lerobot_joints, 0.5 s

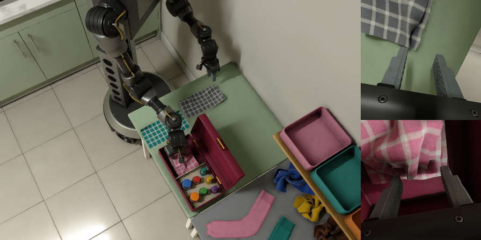R joints 18 2 18 68 35 -84 -19, 488 -415 39, 2 -1 -100, -55 -83 0, 53. L joints 6 2 -26 88 -21 -74 -74, 457 67 62, 26 -16 -95, -81 49 -31, 36. Torso joints 945. Base. Camera 714 -936 1753, -16 37 -91, 89 46 3
{"right_j1.pos": 18.3, "right_j2.pos": 2.3, "right_j3.pos": 17.7, "right_j4.pos": 68.1, "right_j5.pos": 35.0, "right_j6.pos": -83.7, "right_j7.pos": -18.7, "right_grip.pos": 48, "left_j1.pos": 6.2, "left_j2.pos": 1.6, "left_j3.pos": -25.9, "left_j4.pos": 88.3, "left_j5.pos": -21.2, "left_j6.pos": -74.1, "left_j7.pos": -73.6, "left_grip.pos": 33, "t1.pos": 944.8, "forward.pos": 0.0, "left.pos": 0.0, "turn_left.pos": 0.0}

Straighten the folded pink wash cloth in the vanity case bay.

{"right_j1.pos": 17.4, "right_j2.pos": 3.8, "right_j3.pos": 12.5, "right_j4.pos": 72.8, "right_j5.pos": 38.0, "right_j6.pos": -89.1, "right_j7.pos": -17.1, "right_grip.pos": 64, "left_j1.pos": 6.2, "left_j2.pos": 1.6, "left_j3.pos": -25.9, "left_j4.pos": 88.2, "left_j5.pos": -21.2, "left_j6.pos": -74.0, "left_j7.pos": -73.6, "left_grip.pos": 33, "t1.pos": 944.8, "forward.pos": 0.0, "left.pos": 0.0, "turn_left.pos": 0.0}
